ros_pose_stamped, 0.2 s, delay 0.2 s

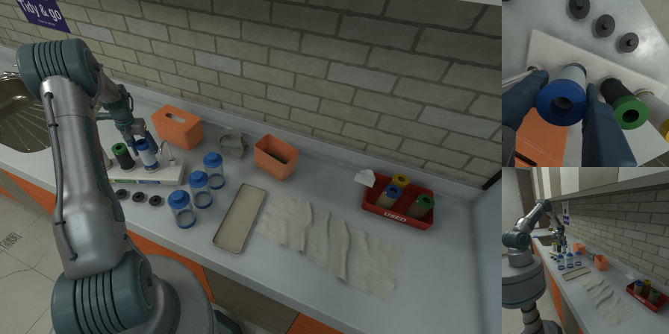R 437 485 144, 0 0 -100, -56 83 0, 57. Base. Camera 49 -263 901, 56 33 -76, 53 -85 1
pose: {position: {x: 0.4367, y: 0.4852, z: 0.1441}, orientation: {x: 0.295, y: -0.955, z: 0.001, w: 0.002}}
gripper: {position: 0.0569}
base: {forward: 0.0000, left: 0.0000, turn_left: 0.000}

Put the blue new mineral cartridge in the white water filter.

pose: {position: {x: 0.4360, y: 0.4850, z: 0.1300}, orientation: {x: 0.295, y: -0.955, z: 0.001, w: 0.001}}
gripper: {position: 0.0474}
base: {forward: 0.0001, left: -0.0001, turn_left: 0.000}
